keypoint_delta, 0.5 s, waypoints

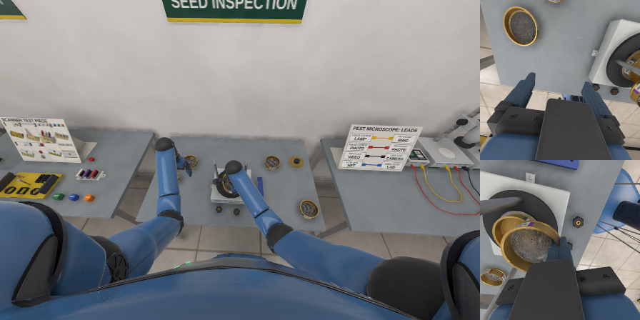R -26 802 369, 0 100 -1, 32 -1 -95, 5. L -320 741 447, 0 100 0, 100 0 -6, 94. Base. Camera 1722, 0 81 59, 100 0 0

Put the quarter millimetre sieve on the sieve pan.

R492503554500500497497500505 L500500500 B500500500
